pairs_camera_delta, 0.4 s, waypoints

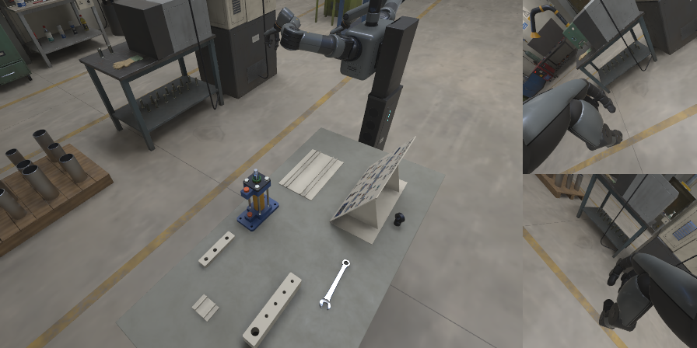R 566 -1019 2273, 6 71 70, -92 -23 31, 14, tips 17 26 108, 26 67 109, 6 44 75, -13 41 67. L 68 -793 1815, 5 71 70, 83 37 -43, 20, tips 17 -21 124, 26 -71 125, 6 -44 75, -13 -40 67. Base. Camera 1839, -6 -71 -70

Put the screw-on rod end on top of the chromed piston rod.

R: position x=+1 y=+0 z=+0 rotation rx=+0.0 ry=+0.1 rz=+0.0 grip=+1 thumb thumb_x=+0 thumb_y=-1 thumb_z=+0 index index_x=+0 index_y=+0 index_z=+0 middle middle_x=+0 middle_y=+0 middle_z=-1 ring ring_x=+0 ring_y=+0 ring_z=-1 | L: position x=+1 y=+0 z=-1 grip=+1 index index_x=+0 index_y=+0 index_z=+0 middle middle_x=+0 middle_y=+0 middle_z=+0 ring ring_x=+0 ring_y=+0 ring_z=+0 | base forward=-65 left=+1 turn_left=-0.9
